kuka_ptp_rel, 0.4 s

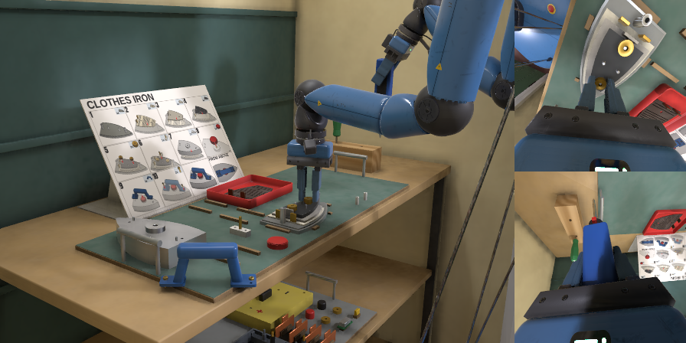R joints 17 -1 135 14 -106 -20, 463 -280 289, 50 9 -86, -17 99 0, 46. L joints -14 3 92 0 -94 -56, 442 123 57, 0 -1 -100, 94 34 0, 20. Torso joints 769. Base. Camera -165 1154 427, 57 -78 -26, -81 -59 1

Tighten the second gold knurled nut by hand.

R: PTP_REL {A1 0.25, A2 0.00, A3 -0.05, A4 0.17, A5 0.01, A6 -0.15}
R: GRIP(36.1)
L: PTP_REL {A1 -0.17, A2 -0.18, A3 0.06, A4 -0.16, A5 0.18, A6 -48.19}
L: GRIP(0.3)
